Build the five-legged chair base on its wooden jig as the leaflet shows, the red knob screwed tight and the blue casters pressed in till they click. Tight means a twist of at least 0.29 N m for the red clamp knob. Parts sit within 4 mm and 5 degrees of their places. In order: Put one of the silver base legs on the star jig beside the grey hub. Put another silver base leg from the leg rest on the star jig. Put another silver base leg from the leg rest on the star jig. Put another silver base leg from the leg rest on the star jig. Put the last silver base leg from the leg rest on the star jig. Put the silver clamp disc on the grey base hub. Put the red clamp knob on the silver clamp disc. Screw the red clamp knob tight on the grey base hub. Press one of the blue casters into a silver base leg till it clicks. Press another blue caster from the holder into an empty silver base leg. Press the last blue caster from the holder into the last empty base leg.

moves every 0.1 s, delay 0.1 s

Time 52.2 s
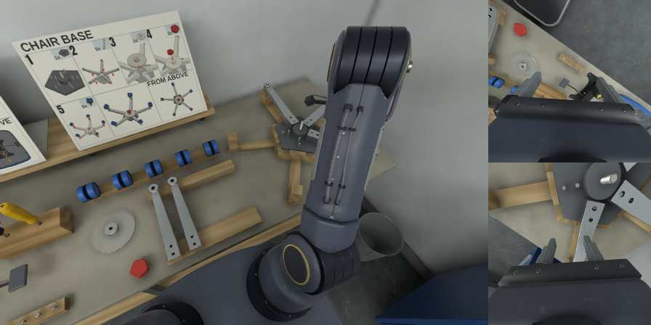C555 R568649380508600499519499598054e540543326 L373606246500600500441500419110e421543184

R446500470499468500500
R447501472499468500500
R449499473500469500500
R450496472500469500500
R448496471500468500500
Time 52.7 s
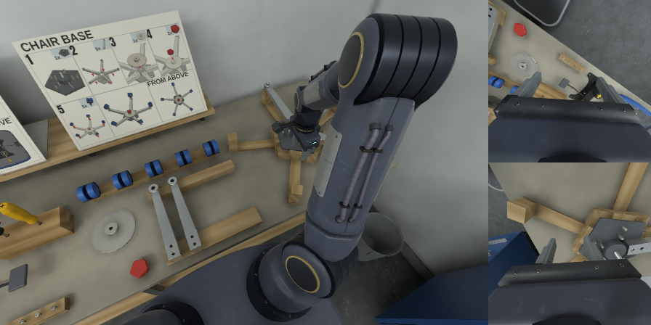C555 R541648366508600504463499593054e538534311 L373606246500600500441500419110e421543184

R448499471499469500500
R447502470499469500500
R447503469499468501500
R446502469500468501500
R448501471500469501500
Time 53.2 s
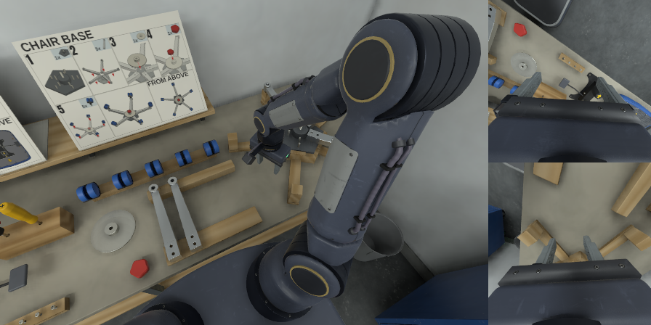C555 R513649351505600507418500557054e536530303 L373606246500600500441500419110e421543184

R447500471499469500500
R444499469499468500500
R441500467500470500500
R438501465500470501500
R436503464499472501500
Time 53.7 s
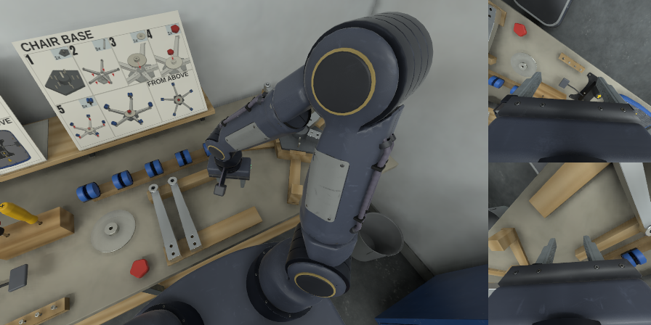C555 R484649335501600509400501505054e526530302 L373606246500600500441500419110e421543185

R436504464499474501500
R440506466500476501500
R449509471500480501500
R462516479499485501500
R478522489499491501500
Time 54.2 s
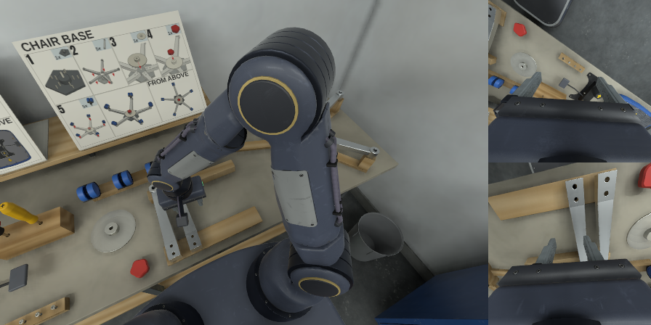C555 R454653318497600508407501463054e507534301 L373606247500600500441500419110e421543185

R490525495
R498522498500499501500
R501514500
hold
R501500500500500500500
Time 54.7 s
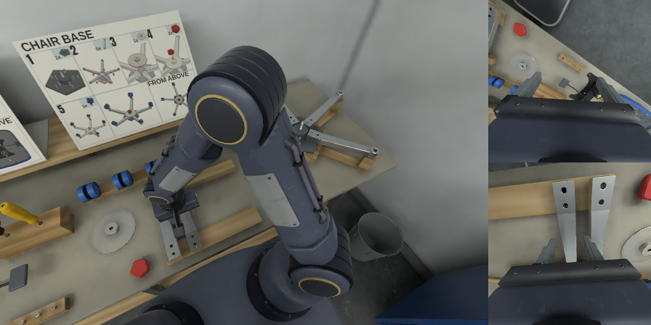C555 R450663316496600507409500458054e495539303 L373606247500600500441500419110e421543185

hold
hold
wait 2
R502500501
hold
hold
